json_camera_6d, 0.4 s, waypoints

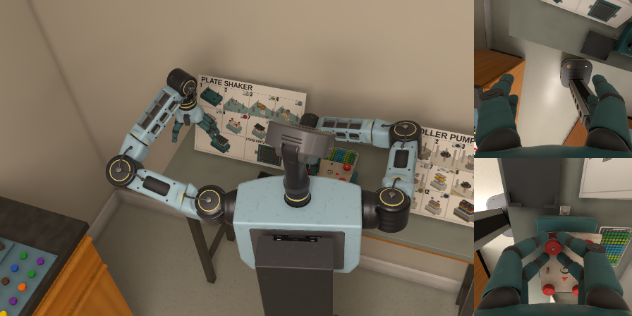R 254 46 1975, 13 66 74, 34 -73 59, 11, tips 19 -13 131, 19 14 131, -19 14 131, -19 -13 131. L -132 -73 1819, 12 66 75, 98 1 -17, 112, tips 19 66 131, 19 -66 131, -19 -66 131, -19 66 131. Base. Camera 1638, -12 -65 -75
{"right": {"position": [0.254, 0.046, 1.975], "rotation": [-0.933, -0.176, 0.314, 0.337, -0.734, 0.589], "gripper": 0.011, "thumb": [0.019, -0.013, 0.131], "index": [0.019, 0.014, 0.131], "middle": [-0.019, 0.014, 0.131], "ring": [-0.019, -0.013, 0.131]}, "left": {"position": [-0.132, -0.073, 1.819], "rotation": [0.121, -0.755, 0.644, 0.985, 0.010, -0.173], "gripper": 0.112, "thumb": [0.019, 0.066, 0.131], "index": [0.019, -0.066, 0.131], "middle": [-0.019, -0.066, 0.131], "ring": [-0.019, 0.066, 0.131]}, "base": [0.000, 0.000, 0.000]}

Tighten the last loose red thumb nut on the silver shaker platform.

{"right": {"position": [0.253, 0.045, 1.975], "rotation": [-0.746, 0.558, -0.363, -0.654, -0.512, 0.557], "gripper": 0.011, "thumb": [0.019, -0.014, 0.131], "index": [0.019, 0.014, 0.131], "middle": [-0.019, 0.013, 0.132], "ring": [-0.019, -0.013, 0.131]}, "left": {"position": [-0.132, -0.073, 1.819], "rotation": [0.121, -0.755, 0.645, 0.985, 0.010, -0.173], "gripper": 0.112, "thumb": [0.019, 0.066, 0.131], "index": [0.019, -0.066, 0.131], "middle": [-0.019, -0.066, 0.131], "ring": [-0.019, 0.066, 0.131]}, "base": [0.000, 0.000, 0.000]}
